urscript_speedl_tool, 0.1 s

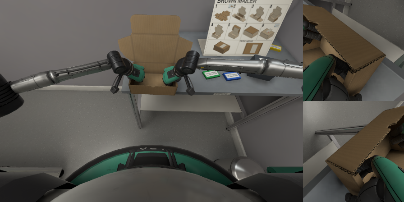R 123 488 411, 39 78 48, -91 42 5, 20, tips 13 28 124, 23 64 125, 6 62 124, -10 41 61, -22 40 55. L -98 484 435, -31 73 61, -91 -41 4, 15, tips 12 -25 123, 24 -57 125, 6 -53 124, -10 -41 62, -22 -40 56. Base. Head 0 57. Camera 516, 0 86 50, 100 0 0

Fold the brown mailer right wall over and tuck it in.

speedl(in_tool([-0.012, -0.012, -0.020, 0.00, 0.00, 0.00]), a=5) # right
rq_move(245) # right
set_thumb([0.000, 0.000, 0.000]) # right
set_index([0.000, 0.000, 0.000]) # right
set_middle([0.000, 0.000, 0.000]) # right
set_ring([0.000, 0.000, 0.000]) # right
set_little([0.000, 0.000, 0.000]) # right
speedl(in_tool([-0.011, 0.009, -0.015, 0.00, 0.00, 0.00]), a=5) # left
rq_move(255) # left
set_thumb([0.000, 0.000, 0.000]) # left
set_index([0.000, 0.000, 0.000]) # left
set_middle([0.000, 0.000, 0.000]) # left
set_ring([0.000, 0.000, 0.000]) # left
set_little([0.000, 0.000, 0.000]) # left
set_base([0.000, 0.000, 0.00])
set_head([0.00, 0.00])
